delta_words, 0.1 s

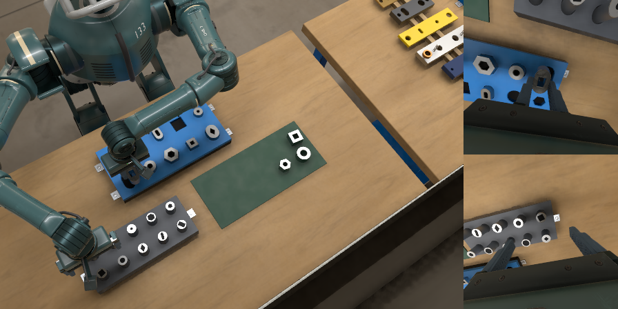R -258 1121 222, 0 100 0, -84 0 -54, 110. L -200 1170 468, 1 100 0, -83 0 -55, 30. Base. Camera 1253, 6 91 41, 100 -6 0

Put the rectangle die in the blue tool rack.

R right 0 L left 13 down 14 near 4 tipaway 0 close 30 B500500500
